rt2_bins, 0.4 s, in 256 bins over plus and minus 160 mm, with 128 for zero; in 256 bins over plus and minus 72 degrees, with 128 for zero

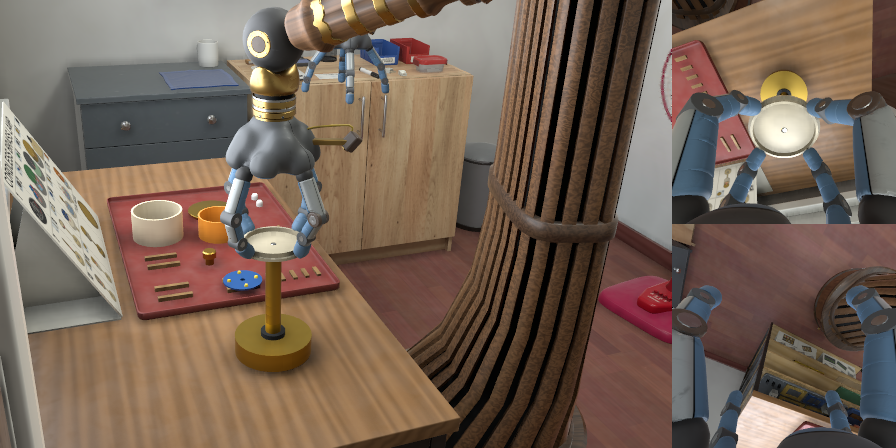R 297 -498 160, 0 0 -100, 0 100 0, 195, tips 0 -110 179, 109 0 179, 0 109 179, -109 0 179. L 506 518 203, 0 0 -100, -71 70 1, 86, tips 0 53 178, 53 0 178, 0 -52 178, -53 0 178. Base. Camera 520 1506 681, -10 -90 -42, -100 9 4

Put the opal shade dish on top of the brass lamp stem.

0 128 128 128 128 128 128 0 128 128 128 128 128 128 128 128 128 128 128 128 128 128 121 128 128 128 162 128 128 128 128 128 128 128 128 128 128 128 128 128 128 128
